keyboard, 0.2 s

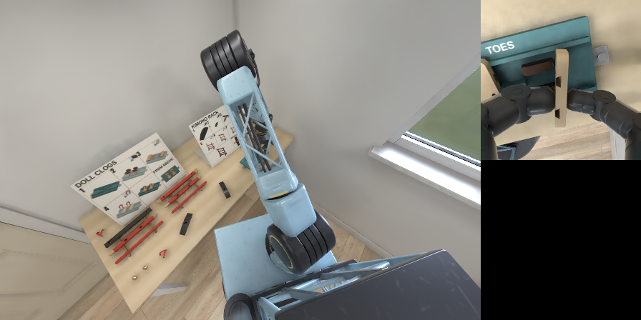R 137 859 700, 8 100 5, 83 -10 55, 6, tips 0 -16 157, 30 100 174, 0 13 160, -30 110 169. Base. Camera 905, 0 81 59, 100 0 0

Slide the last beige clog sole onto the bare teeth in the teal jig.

> d7 r17 w7 i1 q2 l1 x6
